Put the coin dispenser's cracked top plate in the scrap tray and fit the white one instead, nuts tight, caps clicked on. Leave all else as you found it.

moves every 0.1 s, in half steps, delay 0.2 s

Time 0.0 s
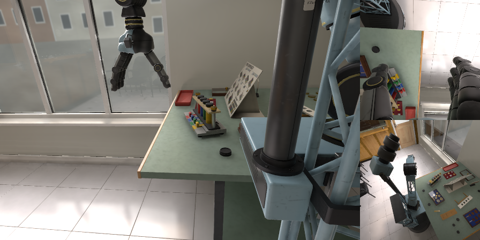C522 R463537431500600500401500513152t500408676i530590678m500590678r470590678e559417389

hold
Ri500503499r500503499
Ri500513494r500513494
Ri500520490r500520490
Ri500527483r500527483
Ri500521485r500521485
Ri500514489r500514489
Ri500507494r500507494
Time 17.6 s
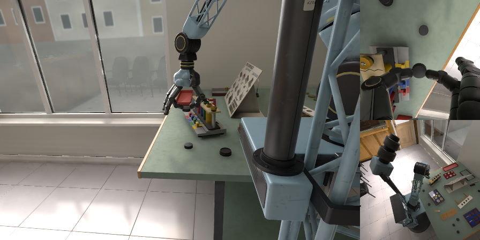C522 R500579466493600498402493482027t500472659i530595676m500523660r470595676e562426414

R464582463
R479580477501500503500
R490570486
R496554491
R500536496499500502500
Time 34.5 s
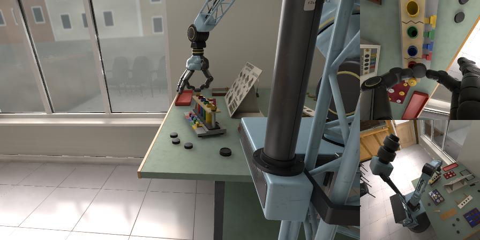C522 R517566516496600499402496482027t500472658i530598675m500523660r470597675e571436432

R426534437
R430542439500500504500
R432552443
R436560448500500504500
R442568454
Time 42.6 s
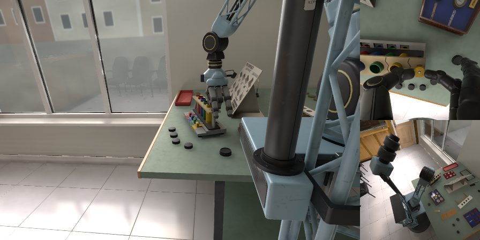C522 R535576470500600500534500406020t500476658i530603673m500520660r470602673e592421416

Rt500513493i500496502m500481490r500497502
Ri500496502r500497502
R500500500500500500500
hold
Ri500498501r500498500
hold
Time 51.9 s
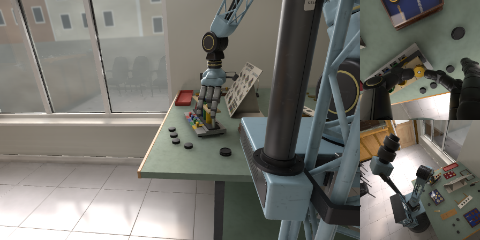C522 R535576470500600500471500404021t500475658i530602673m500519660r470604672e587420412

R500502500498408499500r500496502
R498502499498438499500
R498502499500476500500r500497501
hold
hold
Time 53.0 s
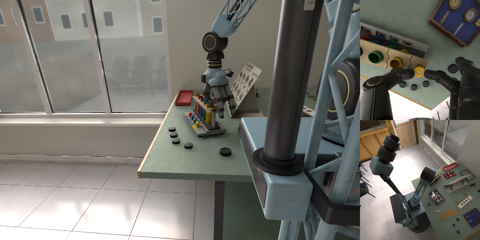C522 R535576470501600500543500410021t500475658i530595676m500519660r470594676e593422416

R497502498499546502500t500499500m500501500
R498502499499580502500
R498500499500594500500t500498500m500502500
R498500499500596500500t500498500
R500500500500594500500t500496500i500502499m500504500r500502499
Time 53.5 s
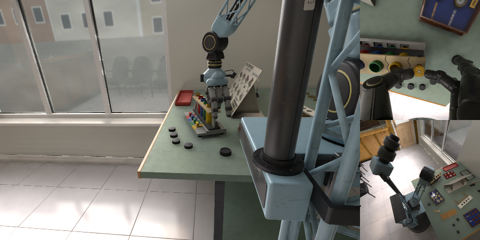C522 R535576470500600500501500400022t500474658i530595676m500520660r470594676e589420414

R502500501498594499500t500495500m500504500
R499500502498596499500t500498500i500512494m500504500r500512494
R499502502500596500500t500501500i500518489r500520489
R500500500501594498500i500518489
R500500500500594500500i500516489r500514490
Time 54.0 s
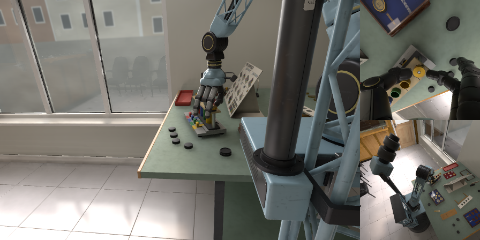C522 R535576471499600499422499438031t500470658i530602673m500525660r470602673e581419410

R499500502500592500500i500512491r500511491
R501498503500590500500i500507494r500509493e467498484
R500498500500590500500i500503497
R500498500500588500500i500503497
R502500501500558500500i500505496
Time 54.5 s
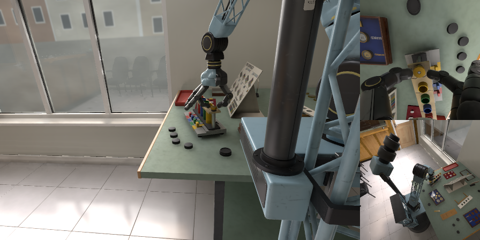C522 R534576471499600500405499530030t500472658i530621660m500526660r470624657e573419406

R500500500500522500500
Ri500503497
hold
Rt500501500m500499500
Rt500505500m500495500
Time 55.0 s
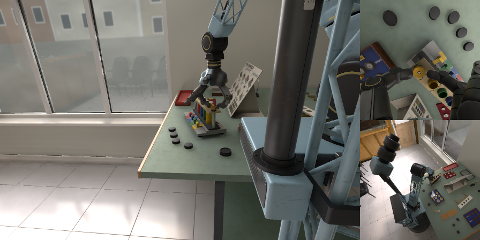C522 R535576471499600500416499554030t500472658i530625657m500526660r470624657e571419405

R500500500501496498500
Rt500504500m500495500
R500500500500496500500t500499500m500495500
Rm500498500
R502502501500494500500t500501498i500498502m500497498r500499501
R501502498500466500500t500503498i500494505m500496497r500495504
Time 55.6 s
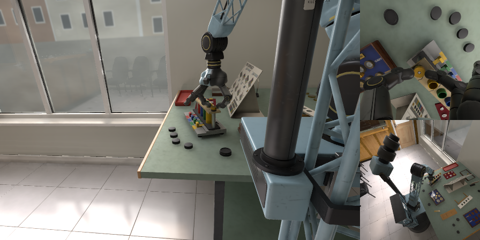C522 R535576471499600500415499552022t500475658i530625656m500520661r470624657e571418405

R501500498500428500500t500504499i500493506m500495498r500494505
R501500498500410500500t500504499i500492506r500493506
R501500498500408500500i500492506r500493506
R500500500500408500500i500493505r500495504
R500502500500406500500r500499501
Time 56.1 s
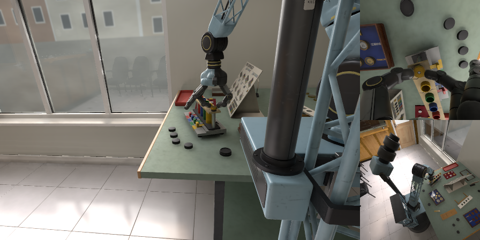C522 R535576471500600500400500492022t500475658i530616664m500520660r470617664e576419407

R500500500500406500500
R500500500498406499500i500497502
R500502500498406499500e522506514
R501502498500406500500t500505497i500495503m500493497r500499501
R501500498499406502500t500506498i500494503m500492497r500498502
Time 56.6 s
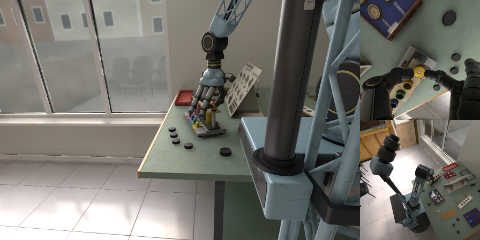C522 R535576470501600499445500417021t500475658i530610668m500520660r470616665e584420411

R500500500499406502500t500507497i500493504r500497502
R500502500500404500500i500494504m500491496r500496503
R500502500500406500500i500494504r500497502
R500502500500434500500i500494503
R498502499500474500500
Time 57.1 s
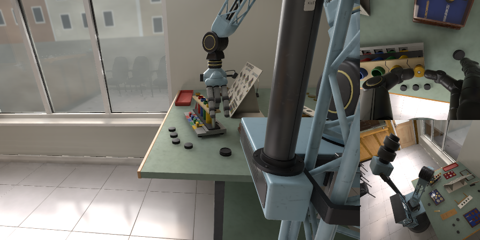C522 R535576470500600500523500403021t500475658i530602673m500519660r470610669e593422416

R498502499500496500500i500497501r500498501
Ri500497501r500497502
R500500500500500500500r500496502
hold
Rr500497502
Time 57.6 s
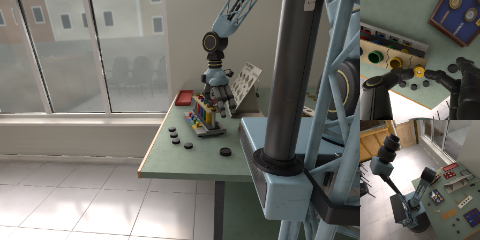C522 R535576470500600500544500410021t500475658i530595676m500520660r470606671e594422417

Rr500495502
hold
R500500500500502500500t500504498m500495498r500499500
R498500499500506500500t500499500m500499500r500504498
R498502499500530500500m500501500
R498502499500564500500t500499500r500503499
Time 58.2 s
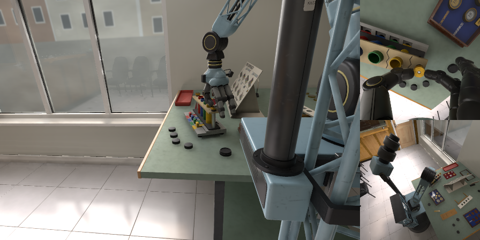C522 R535576470501600500542500409021t500475658i530595676m500520660r470601674e594422417

R498500499500588500500t500498500m500502500
R498500499500594500500t500498500m500502500
R500500500500596500500t500495500m500504500
R499500502500596500500t500496500
R499498502500594500500t500499500i500512494m500503500r500508495
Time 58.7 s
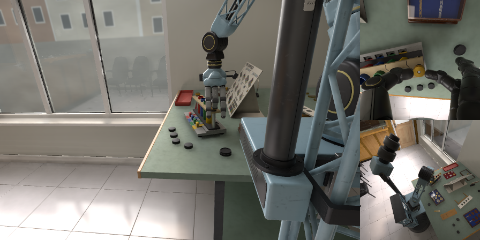C522 R535576470500600499475499403025t500473658i530595676m500522660r470605672e587420413

R499500502500592500500t500501500i500517491m500502500r500511492
R499500502500590500500t500502500i500517490r500514489
R500500500500592500500i500516489r500509492
R500500500500594500500i500513490r500509492
R500500500498592499500i500510492r500508493
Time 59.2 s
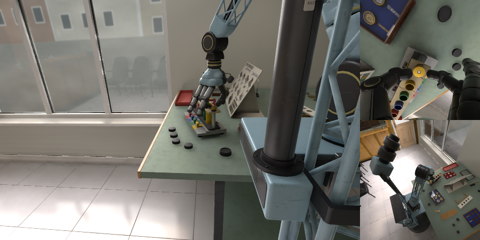C522 R534576471499600500409499459030t500471658i530612667m500525660r470613666e580419409

R499498502498590499500r500506495e467498484
R500498500501590498500i500503498
R500498500501578498500
R503500499500544500500r500505496
Rr500505496
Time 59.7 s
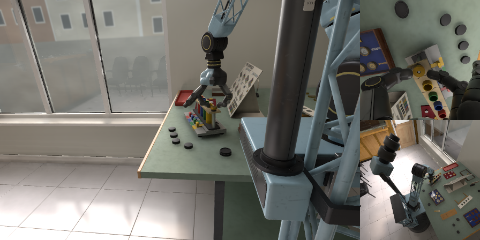C522 R534576471500600500410500544030t500472658i530625657m500526660r470617664e572419405

Rr500505496
Rr500505496
Rt500503500m500497500
R500500500500498500500t500505500m500495500
R500500500500496500500m500495500
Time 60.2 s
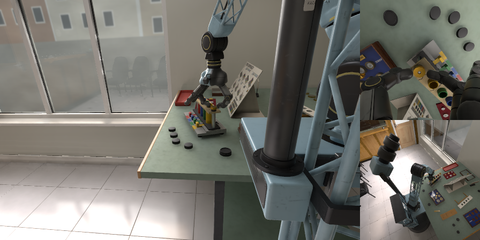C522 R535576471500600500416500554030t500472658i530624657m500526660r470623659e572419405

Rt500504500m500495500
R500500500500496500500t500499500m500495500
Rt500500499m500498499
R500502500500486500500t500502498i500498502m500494497r500496503
R501502498500452500500i500495504m500496497r500494505
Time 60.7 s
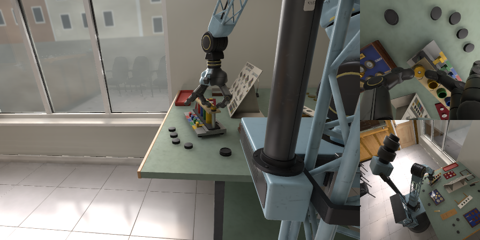C522 R535576471500600500414500552022t500475659i530624657m500520661r470625657e572419405

R501500498500422500500t500504499i500494505m500495498r500493506
R500500500500408500500i500495504r500492506
R500500500500406500500t500504498i500494505m500494498r500493505
R500500500500406500500t500505498i500493505r500494504
R501500498500406500500m500493497r500492505
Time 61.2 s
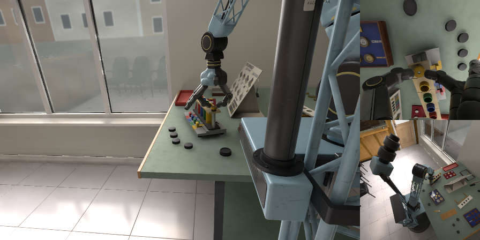C522 R535576471500600500400500494021t500475658i530618663m500520660r470615665e577419407

R501500498499408502500t500506497i500496503m500492496r500492505
R501500498499408502500t500507497i500493504m500491496r500492505
R500500500500408500500i500493505m500490496r500492505
R500500500500406500500i500494504r500492504e522504514
R500500500500406500500i500494503r500494503
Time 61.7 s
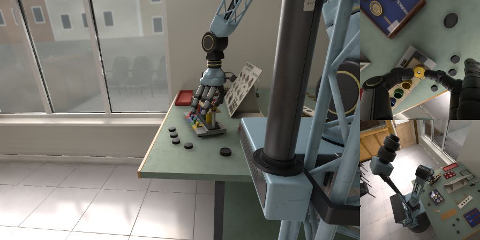C522 R535576470500600500449500414021t500475658i530607670m500519660r470603672e585420411

R500500500500406500500i500498501r500495502
R500502500500406500500i500498501
R500502500500412500500i500496502r500497501
R498502499500446500500i500496502
R498502499500482500500
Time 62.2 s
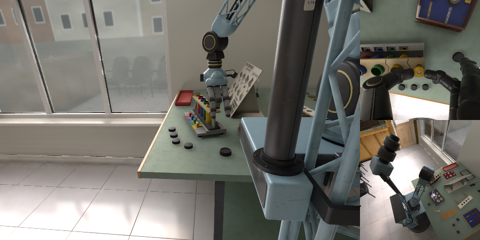C522 R535576470500600500528500404021t500475659i530603673m500519660r470596675e593421416

Ri500498501
hold
R500500500500500500500
hold
hold
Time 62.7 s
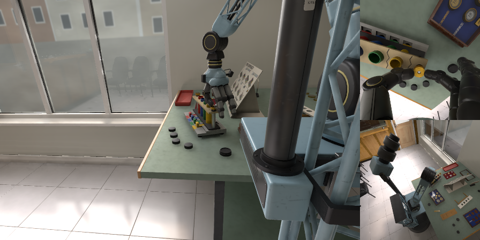C522 R535576470501600500543500410021t500475659i530598675m500519660r470595676e594422417

hold
R498500499500504500500i500499500m500492496
R498502499500514500500t500503499m500496499
R498502499500546500500t500499500i500501500m500500501
R498502499500580500500i500501500m500501500
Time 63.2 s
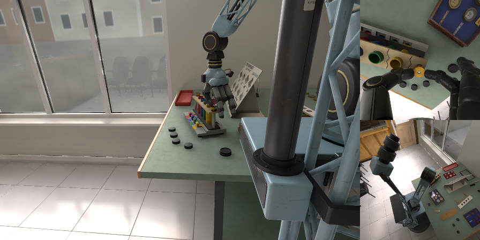C522 R535576470501600500539500408021t500475658i530597675m500519660r470595676e594422416

R498502499500594500500
R500502500500596500500t500498500m500502500
R500500500500596500500t500497500m500503500
R500500500500596500500t500495500m500505500
R500500500500596500500t500497500i500506497m500505500r500507497
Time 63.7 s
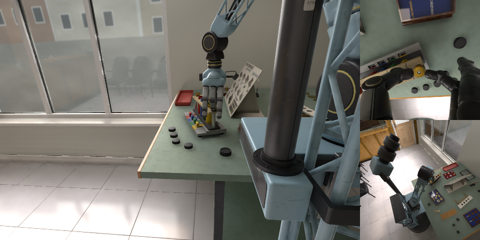C522 R535576470500600500457500409025t500473658i530598675m500522661r470595676e586420412

R499500502500594500500t500499500i500514491m500503500r500516492
R499498502500594500500t500501500i500519487r500517491
R500498500500594500500t500502500i500518487r500516490
R500500500500594500500i500513490r500514489
R501500503500594500500r500511491
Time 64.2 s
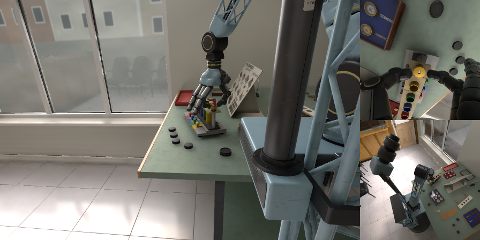C522 R535576471499600500402499478031t500471658i530617663m500526661r470613667e579419408

R501498503500594500500i500504497e467498484
R500498500500588500500r500504497
R500500500500554500500
R502502501500518500500
hold
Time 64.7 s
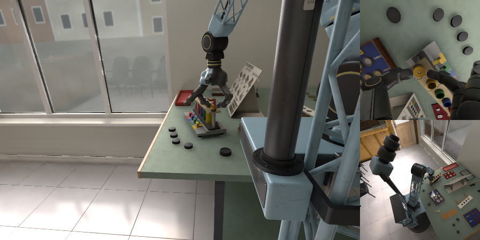C522 R535576471499600500415499553030t500472658i530625657m500526661r470625657e572418405

hold
Rt500501500m500498500
R500500500498496499500t500505500m500494500
R498500499
R498500499500496500500m500494500
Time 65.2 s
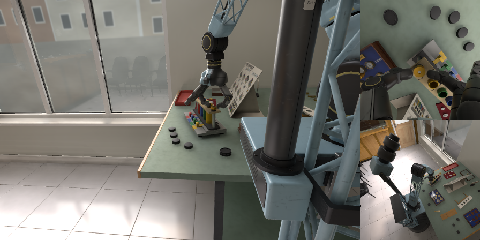C522 R535576471499600500415500553027t500473658i530625657m500524661r470624657e572419405

Rt500499499m500499499
R500500500500490500500t500501498i500499501m500496497r500499501
R500500500500458500500t500502498i500496503m500495497r500496503
R501500498500424500500t500503498i500495505m500495498r500495504
R501500498500408500500i500494505r500495504
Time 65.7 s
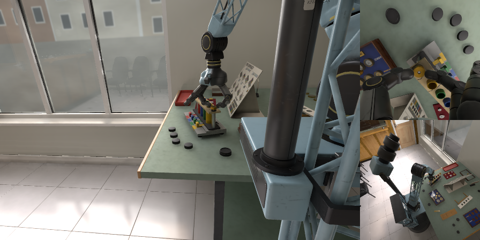C522 R535576471500600500408500539022t500474658i530623658m500520659r470623659e573419406

R501500498500404500500t500504499i500492506m500495499r500492506
R501500498500404500500i500492506m500494498r500492506
R501500498500406500500t500505499i500492506m500493498r500492506
R501502498500406500500t500506498i500492505m500492497r500492505
R499502497500406500500i500493504m500491496r500492505
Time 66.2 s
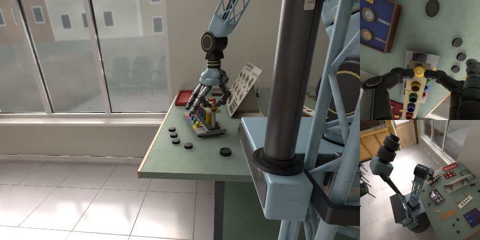C522 R535576470500600500412500452021t500475658i530612667m500519660r470612667e580419409

R501502498500406500500t500507497i500494504m500490496r500492505
R501502498499406502500i500493504r500492504e526506514
R500502500499406502500
R500502500500404500500r500495502
R498502499500404500500i500496502r500495502
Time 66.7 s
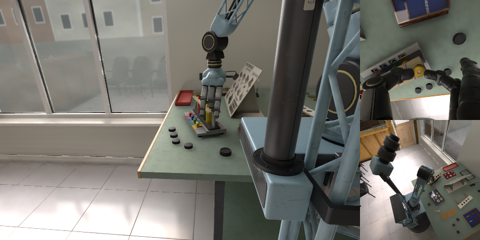C522 R535575470500600500492500400020t500475658i530601674m500519660r470599674e588420413

R498502499500412500500
R498502499500446500500
hold
hold
hold
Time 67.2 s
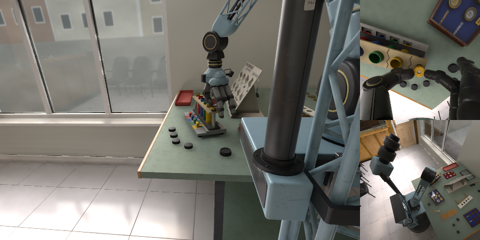C522 R535575470500600500543500410020t500475658i530598675m500519660r470595676e595422416

R500500500500500500500i500498500
hold
Ri500498501
hold
R498500499500502500500t500504498i500499500m500494498
R498502499500506500500t500501500i500500499m500499500
R497502498500522500500t500499500i500501499m500501500
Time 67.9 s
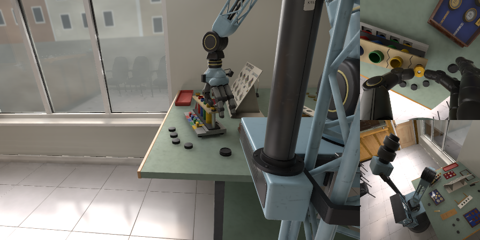C522 R535575470500600500543500410020t500475658i530595676m500519660r470595676e594422416

R498502496500556500500
R499502497500584500500t500498500m500502500
R500502500500596500500
R500502500500596500500t500496500m500504500
R498500499500596500500t500495500m500504500
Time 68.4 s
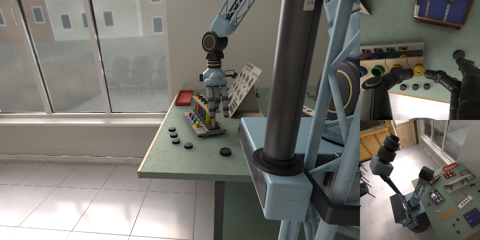C522 R535576470500600500478500402024t500473658i530596675m500521660r470595676e589420414

R500498500500596500500t500496500
R501500503500594500500t500499500i500512494m500502500r500513493
R501500503500594500500t500502500i500516491r500520489
R499500502500594500500i500520488r500518490
R500498500500594500500t500502500i500517488r500514490
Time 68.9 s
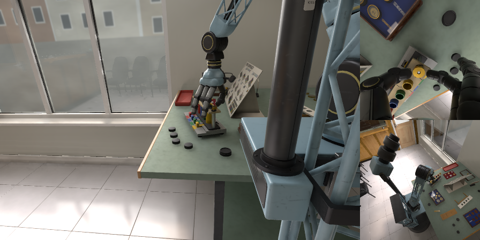C522 R535576470500600500414500450032t500470658i530605671m500525660r470606670e581419409

R500498500500594500500i500512491r500511492
R499500502500594500500t500501500i500507494r500508493e467498484
R499500502500592500500i500504497r500505496
R500500500500580500500
R502500501500544500500i500501499
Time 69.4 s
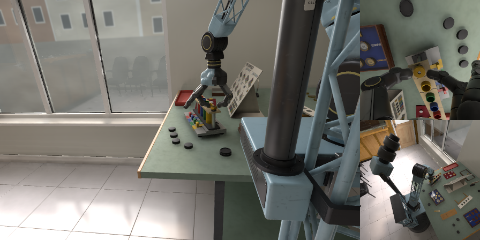C522 R534576471500600500407500537030t500472658i530624658m500525660r470623658e573419406

R500500500500512500500
hold
Rr500500499
Rt500503500m500497500
R500498500500498500500t500505500m500495500r500501499
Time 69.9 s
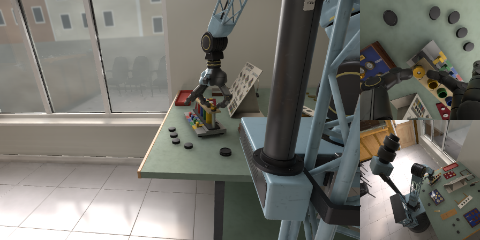C522 R534576471500600500416500554030t500472658i530624657m500525660r470624658e572419405

R500498500500496500500t500505500m500495500
Rt500504500m500495500
R502500501500498500500t500499500m500495500
R500500500500496500500t500500499m500499499
R500502500500484500500t500502498i500497502m500495497r500497503
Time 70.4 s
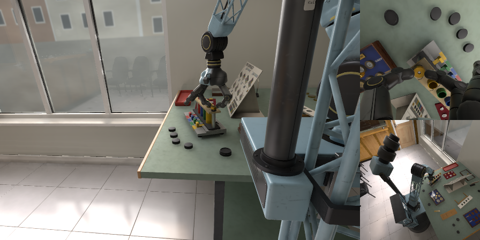C522 R535575471500600500415500552021t500475659i530625657m500520661r470625657e572418405

R501502498500450500500t500503498i500494505r500493506
R501500498500418500500t500504498i500494505m500495498r500493506
R501500498500406500500i500495504r500493506
R501500498500406500500t500505498i500494505m500494498r500493506
R500500500500406500500i500493505m500493497
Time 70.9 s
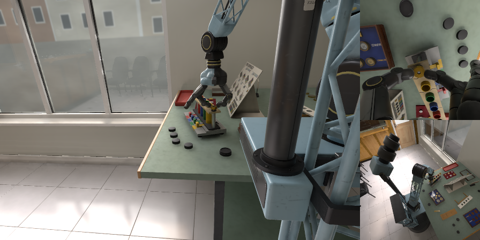C522 R535576470500600500400500501021t500475658i530618662m500519660r470618663e577419407

R500500500500404500500t500506498i500492505m500492497r500497502
R500500500500404500500t500506497i500492505m500491496r500498501
R500500500500406500500t500507497i500492505r500498501
R500500500500406500500i500493504m500490496r500494504e524506515
R500502500500406500500i500492504r500492505
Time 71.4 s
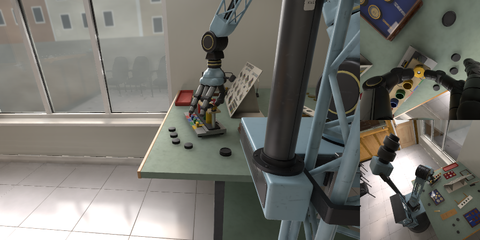C522 R535575470500600500438500422020t500475658i530607669m500519660r470612667e584419411

R498502499500406500500i500493504r500492505
R498500499500404500500
R497500501498404499500i500495503r500496502
R497500501498418499500
R496500500499454502500i500497502r500497501
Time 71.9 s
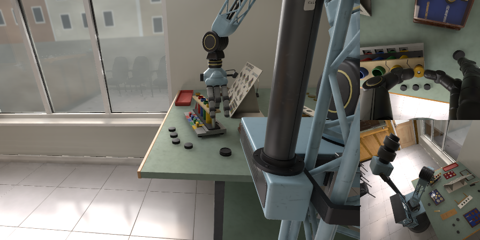C522 R536575470501600500524500403020t500475659i530598675m500519660r470602673e593421415

R497500498i500498501r500497501
Rr500496502
Rr500496502
R500500500500500500500
hold
hold
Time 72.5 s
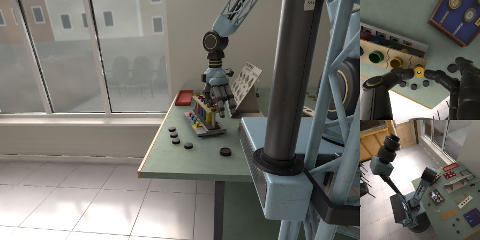C522 R536575470500600500543500410020t500475659i530594677m500519660r470596676e596422417

hold
R497502498500504500500t500505497m500493496r500499500
R497502498500514500500t500502499m500497499
R497502498500546500500t500499500m500501500r500501500
R496502500500580500500r500501500
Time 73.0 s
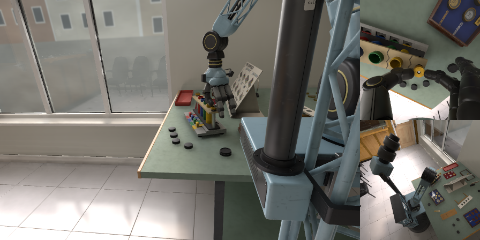C522 R536575470500600500539500408020t500475658i530594676m500519660r470594676e595422417

R496502500500594500500t500498500
R500502500500596500500m500501500
R500502500500596500500t500496500m500503500
R500500500501596498500t500495500i500510495m500507500r500509495
R500498500501594498500t500497500i500519490r500517490
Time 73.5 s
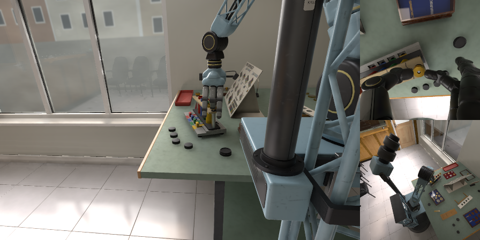C522 R535576470500600500457499410025t500473658i530594676m500521660r470596676e587420413

R498500499500594500500t500501500i500523486m500503500r500517490
R499500502500594500500i500515490r500516489
R499500502500594500500r500513490
R500498500500592500500i500505496r500510492
R500498500500592500500i500505496
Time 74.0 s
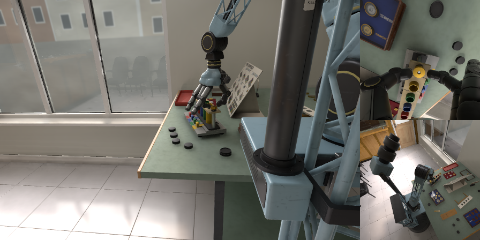C522 R534576471500600500402500478031t500472658i530618663m500526660r470618662e579419408

R499500502500592500500i500505495
R500500500500588500500r500501499e469500485
R502500501500558500500
hold
R500500500500502500500
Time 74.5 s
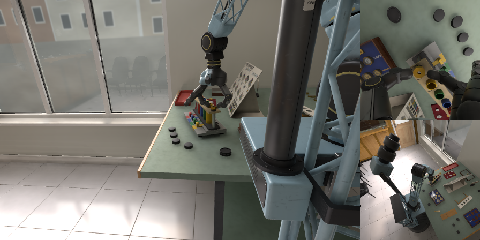C522 R534576471500600500415500553031t500472658i530624658m500526660r470624657e573419405

hold
Rt500501500m500498500
R503500499500498500500t500505500m500495500
Rm500495500
R500498500500496500500t500504500m500495500
